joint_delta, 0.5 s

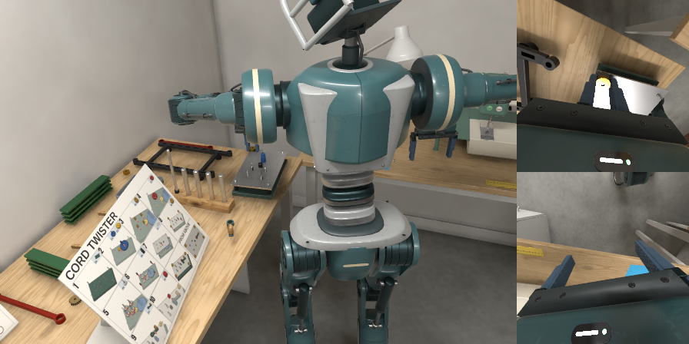R joints 65 88 -92 135 -110 72 -130, 274 -332 111, 0 0 -100, 0 100 0, 110. L joints 68 45 -87 87 75 -77 -151, 490 249 63, 0 -1 -100, -24 -97 0, 23. Torso joints 446. Base. Camera -903 210 869, 84 2 -55, -3 -100 -7

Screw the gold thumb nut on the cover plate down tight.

L497500504500498498534513 B500500500
